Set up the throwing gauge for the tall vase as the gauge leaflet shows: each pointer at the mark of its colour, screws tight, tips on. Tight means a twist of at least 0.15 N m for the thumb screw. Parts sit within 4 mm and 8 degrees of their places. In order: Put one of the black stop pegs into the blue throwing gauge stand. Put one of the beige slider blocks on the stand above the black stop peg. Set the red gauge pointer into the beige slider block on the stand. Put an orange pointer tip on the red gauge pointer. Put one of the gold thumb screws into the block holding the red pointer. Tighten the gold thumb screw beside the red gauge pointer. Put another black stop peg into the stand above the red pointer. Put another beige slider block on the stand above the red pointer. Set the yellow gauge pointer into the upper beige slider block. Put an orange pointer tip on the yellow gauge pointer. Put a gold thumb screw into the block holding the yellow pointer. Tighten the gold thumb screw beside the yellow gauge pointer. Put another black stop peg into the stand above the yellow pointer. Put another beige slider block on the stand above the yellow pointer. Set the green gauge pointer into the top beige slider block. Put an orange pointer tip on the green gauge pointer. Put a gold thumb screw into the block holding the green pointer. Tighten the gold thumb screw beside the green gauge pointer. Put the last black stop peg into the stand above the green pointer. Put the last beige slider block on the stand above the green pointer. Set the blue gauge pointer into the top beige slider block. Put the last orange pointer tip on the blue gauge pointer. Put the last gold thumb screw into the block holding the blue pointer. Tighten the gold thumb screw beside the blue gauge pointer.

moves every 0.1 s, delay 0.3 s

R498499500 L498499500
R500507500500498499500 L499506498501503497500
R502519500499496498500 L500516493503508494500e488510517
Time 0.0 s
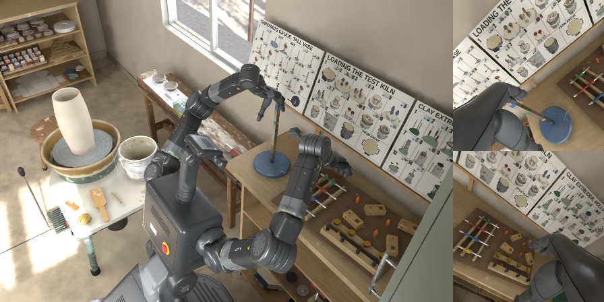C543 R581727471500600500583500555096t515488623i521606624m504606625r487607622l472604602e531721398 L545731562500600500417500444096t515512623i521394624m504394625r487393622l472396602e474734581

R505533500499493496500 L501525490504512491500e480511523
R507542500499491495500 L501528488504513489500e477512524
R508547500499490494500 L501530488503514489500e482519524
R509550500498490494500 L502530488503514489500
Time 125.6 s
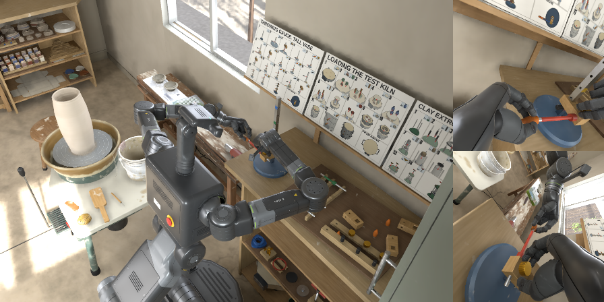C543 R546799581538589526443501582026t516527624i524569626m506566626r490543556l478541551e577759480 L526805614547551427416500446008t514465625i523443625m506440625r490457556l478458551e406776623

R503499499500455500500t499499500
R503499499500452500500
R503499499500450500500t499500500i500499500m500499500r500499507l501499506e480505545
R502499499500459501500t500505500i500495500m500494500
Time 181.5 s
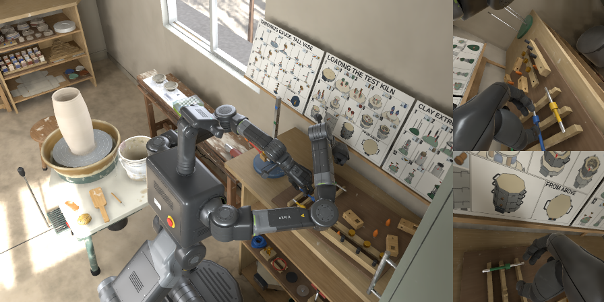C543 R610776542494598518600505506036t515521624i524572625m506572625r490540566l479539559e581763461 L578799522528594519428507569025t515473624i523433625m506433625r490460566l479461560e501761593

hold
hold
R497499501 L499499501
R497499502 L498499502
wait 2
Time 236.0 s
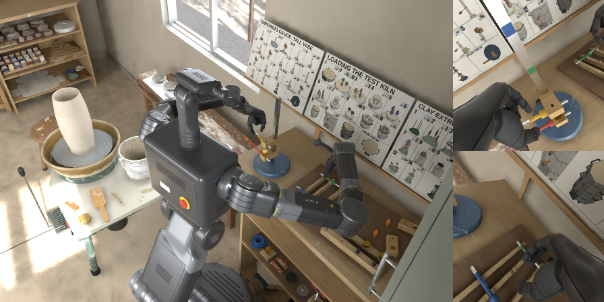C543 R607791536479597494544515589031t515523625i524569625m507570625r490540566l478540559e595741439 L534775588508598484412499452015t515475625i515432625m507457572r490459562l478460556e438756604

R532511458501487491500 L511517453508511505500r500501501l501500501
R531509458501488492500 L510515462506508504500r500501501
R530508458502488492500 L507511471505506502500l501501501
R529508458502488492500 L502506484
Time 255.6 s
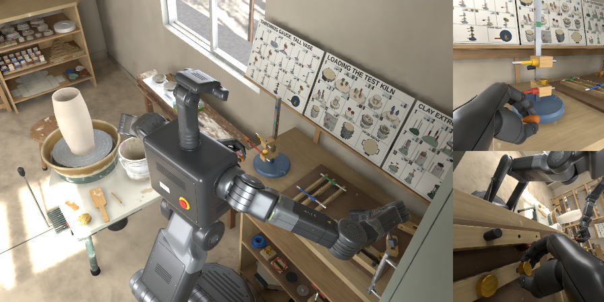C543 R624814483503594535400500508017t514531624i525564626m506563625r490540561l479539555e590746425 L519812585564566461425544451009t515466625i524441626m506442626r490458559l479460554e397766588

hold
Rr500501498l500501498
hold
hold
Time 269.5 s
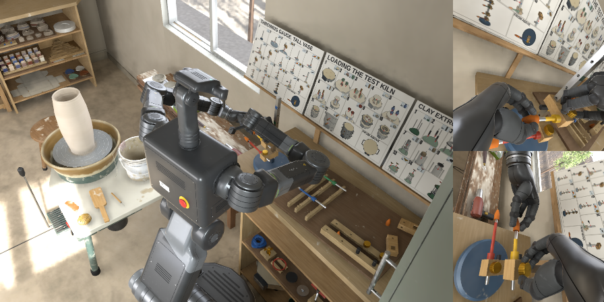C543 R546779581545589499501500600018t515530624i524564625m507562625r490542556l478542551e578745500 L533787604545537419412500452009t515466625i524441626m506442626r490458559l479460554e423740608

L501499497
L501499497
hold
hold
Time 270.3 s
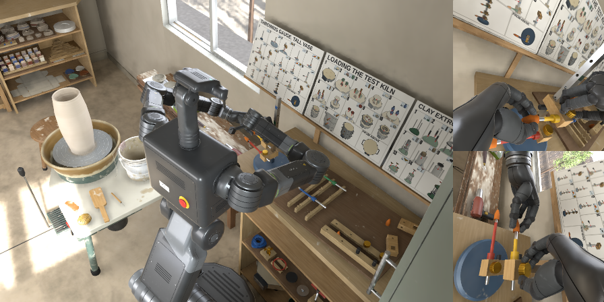C543 R546779581545589499501500600018t515530624i524564625m506562625r490542556l478542551e578745500 L533787603545537419413500452009t515466625i523441625m506443626r490458559l479460554e423740608

R499499500i498487496l501500500 L503499494
R498498500 L503499494t503476490m500512494r500499498
R498498501t503523492 L503499493l500500499
L503498492
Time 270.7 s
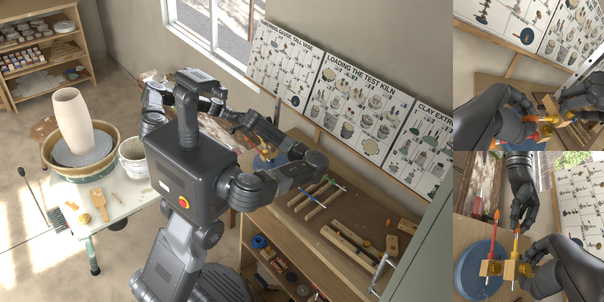C543 R546779581545589499501500600017t515530624i524563625m506561625r490543556l478542551e578745500 L534787602545537419413500451006t515464624i524442625m505443626r490458558l478459553e423740608

R498498500
L503499494
R499498499 L502499496
R500498497 L500499497
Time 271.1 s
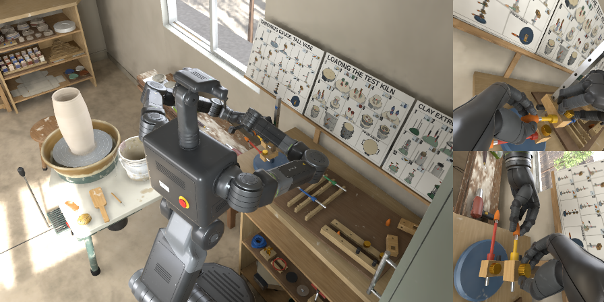C543 R545779582546589499501501600017t515529624i524562625m506560625r490543556l478542551e577745500 L534787601545537419413500451006t514464624i524442625m506443626r490457557l478459551e423740608

L500498498
R500499496 L500498499
hold
L499499499t503482493i498508497m500508496r500499499l500499499
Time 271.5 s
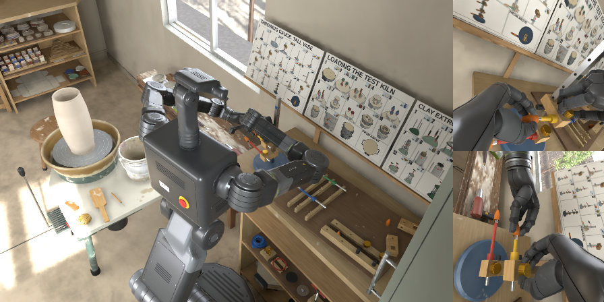C543 R546779582545589499501500600017t515530624i524563625m506560625r490543556l478542551e578745500 L534787601545537419413500451006t514464624i524442625m506443626r490457557l478459551e423740608

hold
Lt503482494
Li498509497
R500499497500499500500t501512497i499494498m499494498 L500498499500499500500t502485495i498508497m499507497
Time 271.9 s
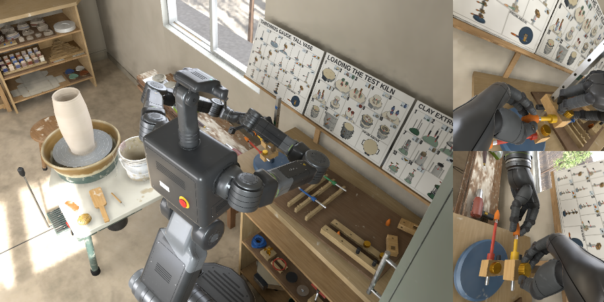C543 R546779581545589499501500600017t515530624i524563625m507561625r490543556l478542551e578745500 L534787601545537419412500452007t515464624i524442625m506443626r490457556l478458551e423740609

R500499497500496500500t500501500i500499500m500499500 L499498498500498500500t502486495
R500499496500484500500t500499500i500501500m500501500 L498497497500497500500t502488496i499507498m500506498
R501499495500467500500t500498500i500501500m501501500 L498497497500497500500t501489496i499506498
R502499494500455500500t500498500i500502500m500502500 Lt501489497m500505498
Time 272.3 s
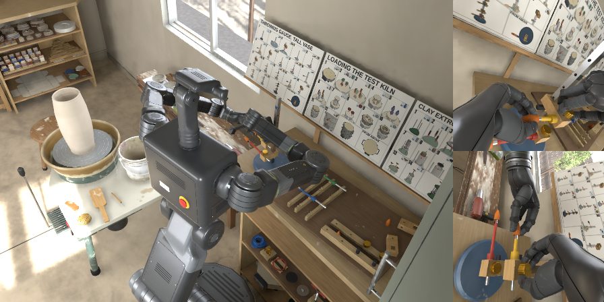C543 R546779581545589500501500600017t515530624i524564625m506561625r490543556l478542551e578745500 L534787601545537419413500451007t516464624i523441625m506443626r490456556l478458550e423740608

R503499495500450501500t500497500i500502500m500502499 L500498498500499500500t501490497
R503499496500452501500t500497500i500504500m500506499r500500503l500499501e519481473
R503498497500457501500r500499504l501498505 Lt501490497e501496501
R503497498501460501500r500497505l500499504 Li499505498
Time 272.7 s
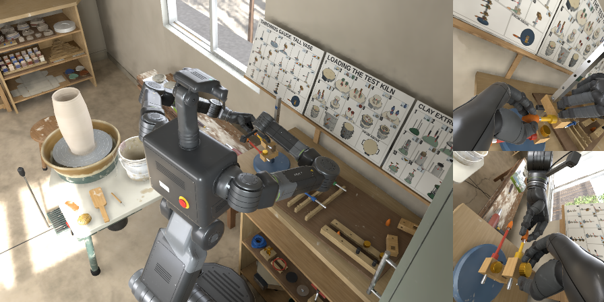C543 R546779581541589520454501589023t515528624i524567626m506565626r490543556l478542551e585744490 L534787601548537420414500448008t516465624i524441625m506443626r490456556l478458550e421740608

R504498499501461501500i500499499m500501500r500498505l500499502
R504498499500460501500m500499500r500501504l500500502
R503499499500458501500i500499500r500501503
R503499499500453501500r500500502
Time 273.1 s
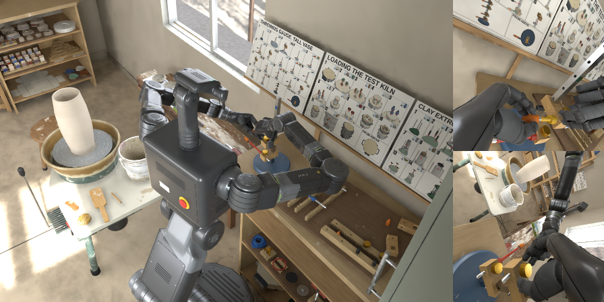C543 R546779581522589540411501546030t515525624i524570626m507570625r490541561l478540555e590738482 L534786601549536421415500448008t516465624i524441625m506443626r490456556l478458550e421739608

R503499500500455500500t500503500i500497500m500496500r500499502l501499503
R501498500501469500500t500504500i500495500m500495500
R500498499500485500500t500504500i500495500m500495500
R501499498500495500500t500504500i500495500m500495500 Lr500501500l501501501
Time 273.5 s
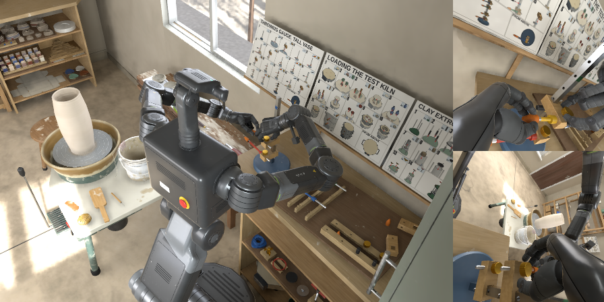C543 R546779581494589545401500487029t515525624i524569625m507569625r490541565l478540557e586742489 L534786601549536421415500448008t516465624i524441625m506443626r490456556l478458550e421739608

R501499498500499499500t500499500i499500500m500495500
R500499498500503499500t500499500i499498500m500499500
R500499498500510499500t500505499i499496499m500498499r500500499
R500500498500524500500t501509498i500494498m500497498r500500497l500500498
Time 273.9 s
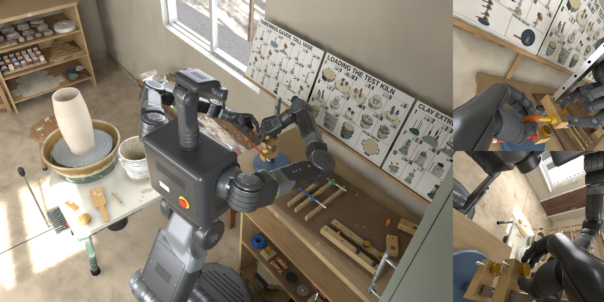C543 R546778581484589543406499467020t515529624i524565626m507563626r490540566l479539559e582741496 L534786601549536421415500448008t516465624i524441625m506443626r490457556l478458551e421739608

R499499498500537500500t501509498m500496498l501500497e518499470 Lt500491498
R498499497500543500500t501508498i499494498m499495498r500500497
R498499498500543500500t502509498i499493499r500500497l501501497
R497499498501541500500t502510498r500500497e509493484
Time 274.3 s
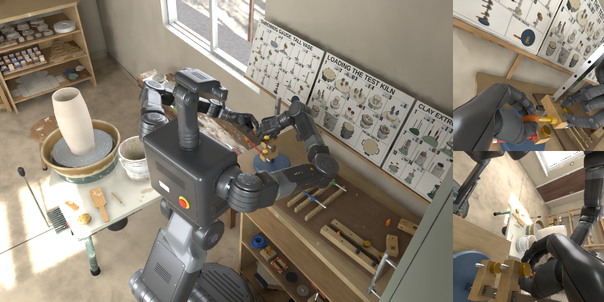C543 R546779581495589545401500488019t514530624i524564625m507562625r490540564l479539558e584742492 L534786601549536421415500448008t516465624i524441625m506443626r490457556l478459551e421739608

R497499499501539500500i499493498m500495498r500500497l500500498e501507494
R497499499501540500500r500500497l500500498e495517502
R498499500501543500500t503510497l500500498
R498499500501544500500
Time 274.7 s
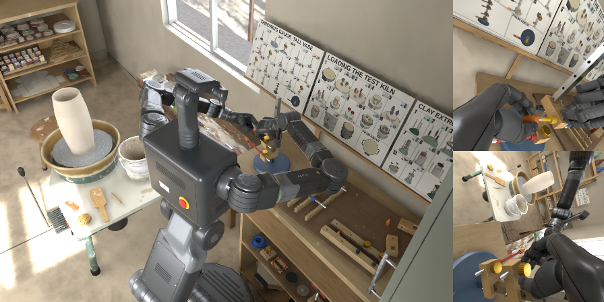C543 R546779581521589540411501546018t514530624i524564626m506562625r490540561l479540555e589739483 L534786601549536421415500448008t515465625i523441625m506443626r490457556l478459551e421739608

R498499501501544500500r500501498l500501498
R498499501500543499500
R498498501500541499500e477500535
R499498500500530499500r499501499l500501499
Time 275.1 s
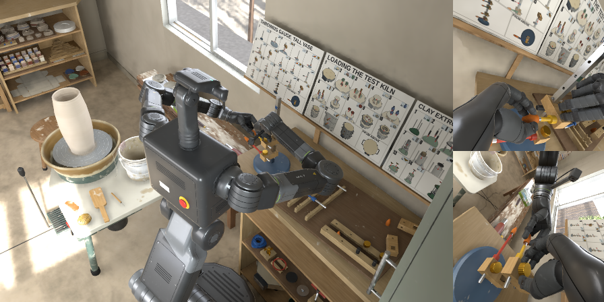C543 R546779581539589521452500587018t515530624i524564625m506562625r490540558l479540553e586744486 L534786601548536420415500448008t515465625i523441625m506443626r490457556l478459551e421739608

R499498499501516499500t502508498i499495499m500497499l500501500
R499499497500504499500t501503500i500498500m500499500r500501500
R500499497500494500500t500499500i500501500m500501500r501499501l500499500e505496496
R500499496500476500500t500499500i500501500m500501500
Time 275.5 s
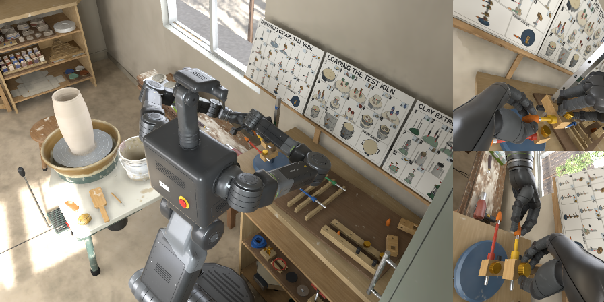C543 R546779581545589501498500600018t515530624i524564625m506561625r490541556l478541551e579745498 L534787601549536420415500448008t515465625i523441625m506443626r490457556l478459551e421739608

R501499495500459500500t500498500i500502500m500502500
R502498495500452500500t500498500i500502500m500502500
R503499495500451501500t500497500i500503500m500503500e520484470
R503499497500454501500m500502499e515482478
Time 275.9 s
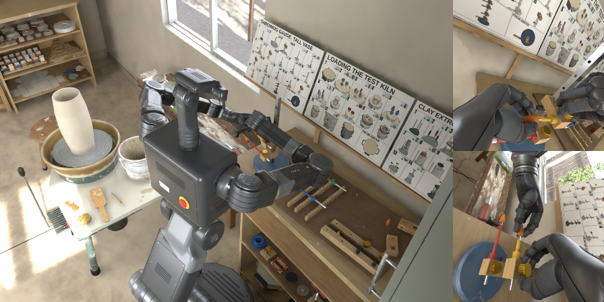C543 R546779581545589506486501599021t515529624i524566626m506563626r491541557l478541551e581745496 L534787601548536420415500448008t515465625i523441625m506443626r490457556l478459551e421739608

R503498498501458501500m500502499
R503498499501460501500i500499499m500500499
R504498499501459501500
R503498499500459501500m500501501r500500502l501500501
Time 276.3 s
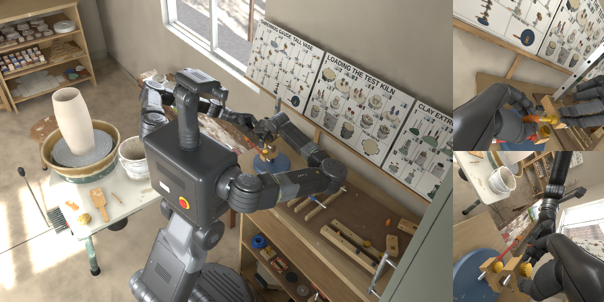C543 R546779581532589532427502569027t515526624i524570626m506567625r491541557l478540551e589739484 L534786601549536421415500448008t515465625i523441625m506443626r490457556l478459551e421739608

R503499499500456501500m500502501r499500504l501499503
R503499499500453501500t500502500i499500500m500499500r499500508l501499508
R502498499500462501500t500505500i499496500m500495500
R500498499500478500500
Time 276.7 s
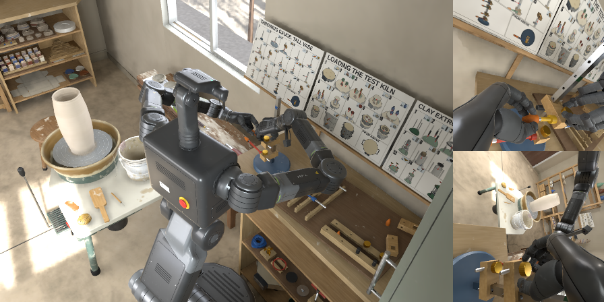C543 R546779581505589545401501511028t515525624i524569625m506568625r491541558l478540552e588741485 L534786601549536421415500448008t515465625i523441625m506443626r490457556l478459551e421739608

R500499499500491499500t500505500i500496500m500495500
Rt500499500i500501500m500495500
R500499498500502500500t500501499i499500500m500499499
R500499498500506500500t501506498i500498499m500498498r500500499
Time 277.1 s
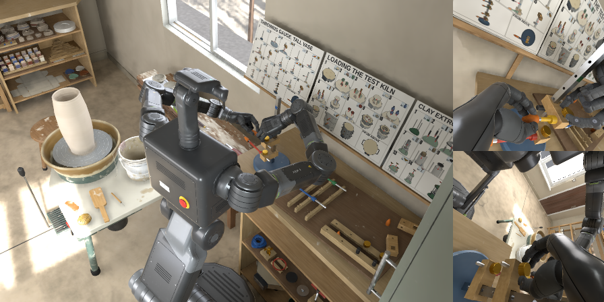C543 R546778581485589543405499468021t515529624i524566625m506564626r490541565l479539559e582742496 L534787601549536420415500448008t515465625i523441625m506443626r490457556l478459551e421739608

R500499498500519499500t501510498i500496499m500497498r500500497l500500497
R498499498500532499500t501507499i500497500m500497499e517499472
R497499497500540500500t501507499m500496499r500500497
R497499497501543500500t501508498i499496499r500500497l501501498
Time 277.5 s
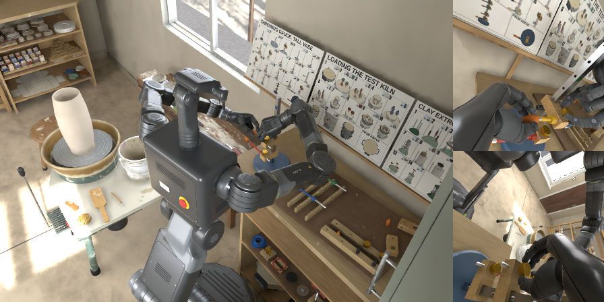C543 R546779581487589543404500472020t515530624i523566625m506563625r490541565l479539559e582742496 L534786601549536421415500448008t515465625i523441625m506443626r490457556l478459551e421739608

R497499498501542500500t501509497m500495498l501501498 Lt501490496i499504499
R497499499501541500500t502510497i499495499r500500497l500501498e506493490
R497500499500539501500l500500498
R497499499500539500500r500501497l500500498
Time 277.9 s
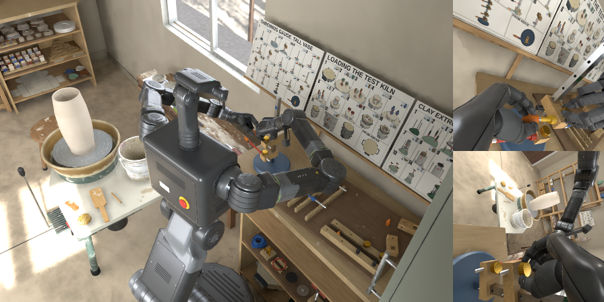C543 R546779581513589543404501527018t514531624i523565625m506563625r490541561l479540555e588740485 L534786601549536421415500448008t515465625i523441625m506443626r490457556l478459551e421739608

R497499500501540500500l500501498
R497499501501542500500
R498499501501543500500r500501498l500501499
R498499501500543499500
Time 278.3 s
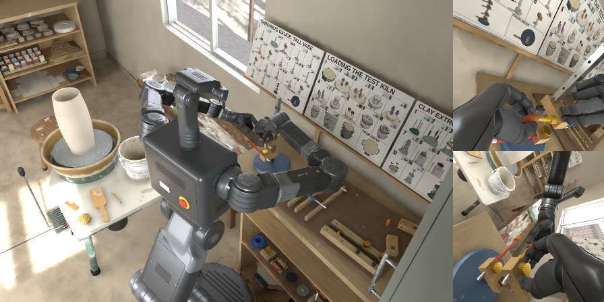C543 R546779581534589529433501574018t515531624i523565625m506563625r490541558l479540553e589738484 L534786601549536421415500448008t516465624i523441625m506443626r490457556l478459551e421739608

R499499501500537499500
R499498500500525499500
R500498499500512499500
hold
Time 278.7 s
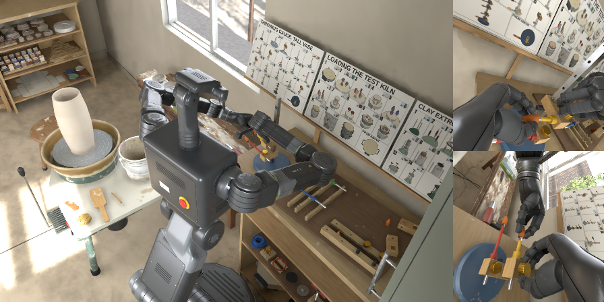C543 R546779581544590506485500599018t515531624i523565625m506563625r490542556l478542551e583741494 L534786601549536421415500448008t516465624i523441625m506443626r490457556l478459551e421739608

R500499498500501499500 Lt500491498i499505499
hold
hold
R500499498500497500500t501508498m500496499r500501500
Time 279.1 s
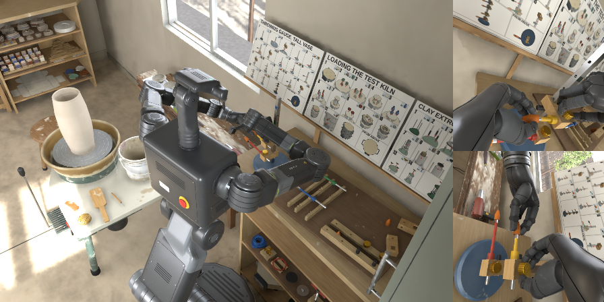C543 R546779581545589499501500600018t515531624i523565625m506563625r490542556l478542551e579742500 L534786601549536421415500448008t516465624i523441625m506443626r490457556l478459551e421739608

R500499498500492500500t500503499i500498499m500499499
R500499497500476500500t500499500i500501500m500501500r500499500
R501499495500460500500t500499500i500501500r500499500e524493467
R502499494500452501500t500499500i500502500m500502500
